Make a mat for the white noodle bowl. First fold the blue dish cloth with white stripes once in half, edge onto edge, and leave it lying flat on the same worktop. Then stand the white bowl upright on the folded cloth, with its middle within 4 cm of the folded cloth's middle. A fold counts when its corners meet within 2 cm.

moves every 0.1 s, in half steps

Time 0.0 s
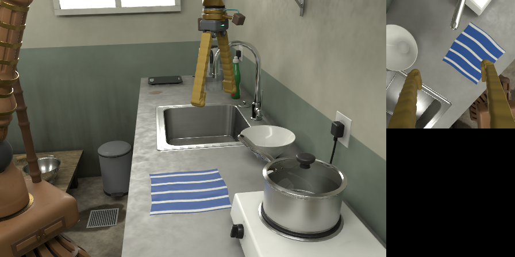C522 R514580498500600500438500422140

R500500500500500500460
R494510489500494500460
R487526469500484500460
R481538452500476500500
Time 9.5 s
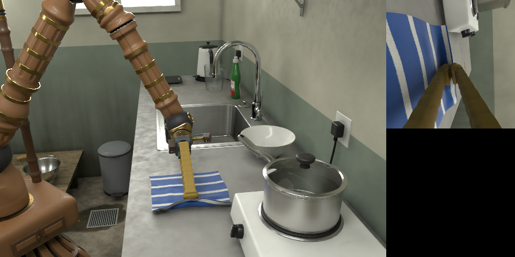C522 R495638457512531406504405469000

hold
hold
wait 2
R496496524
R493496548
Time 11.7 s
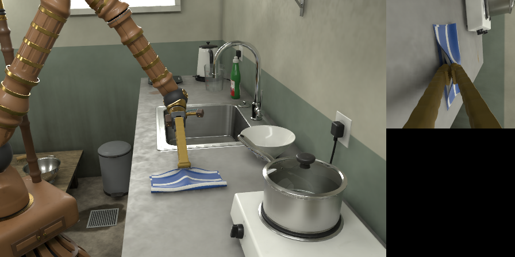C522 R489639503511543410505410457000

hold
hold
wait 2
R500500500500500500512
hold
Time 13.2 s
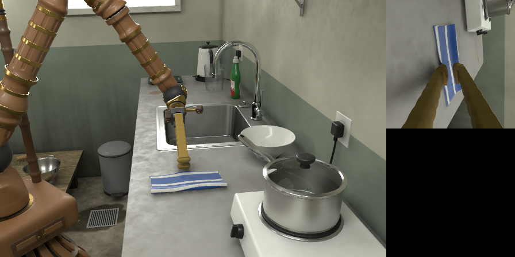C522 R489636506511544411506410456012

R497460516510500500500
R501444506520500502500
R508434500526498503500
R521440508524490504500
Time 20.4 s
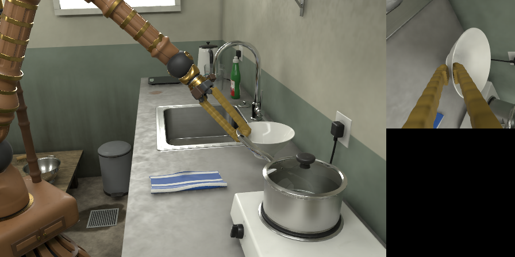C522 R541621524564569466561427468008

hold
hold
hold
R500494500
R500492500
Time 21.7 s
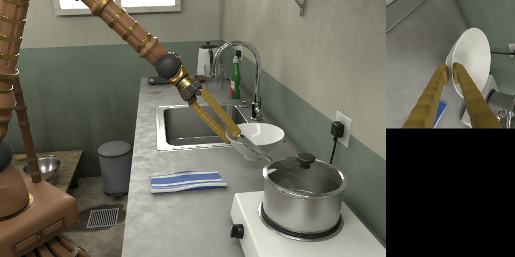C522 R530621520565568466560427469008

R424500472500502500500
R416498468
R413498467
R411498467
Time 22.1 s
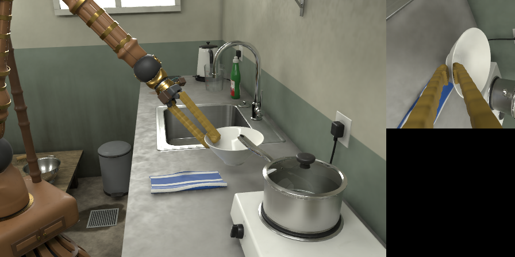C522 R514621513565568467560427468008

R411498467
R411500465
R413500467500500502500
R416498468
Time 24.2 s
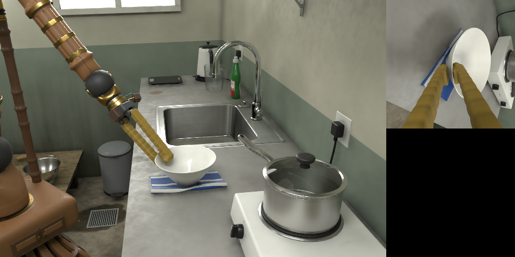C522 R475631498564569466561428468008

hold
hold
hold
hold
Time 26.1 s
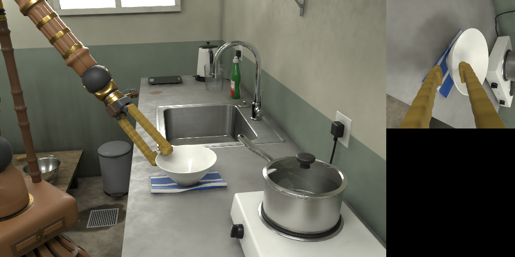C522 R472626500564570467561428467040

R468456516
R466452518
R461442521
R455434524
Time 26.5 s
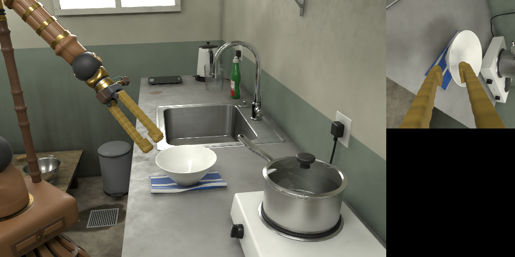C522 R466617504564569466561428468040

R455432524
R457438522
R466450518
R475462514
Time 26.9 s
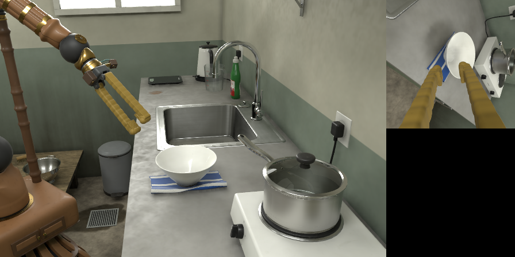C522 R455602509564569467561428468040

R486480508
hold
R500500500
hold
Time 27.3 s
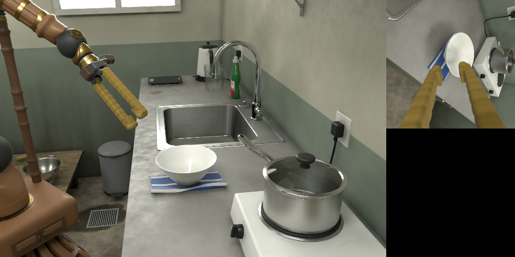C522 R453600510564570467562428467040

hold
hold
hold
hold
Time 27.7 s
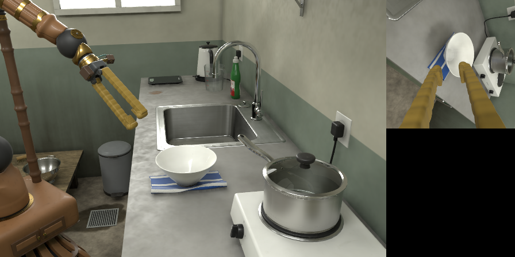C522 R453600510564570467562428467040

hold
hold
hold
hold
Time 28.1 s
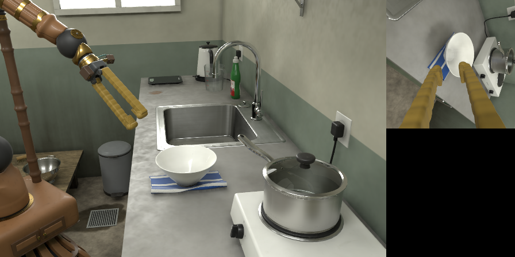C522 R453600510564570467562428467040

done
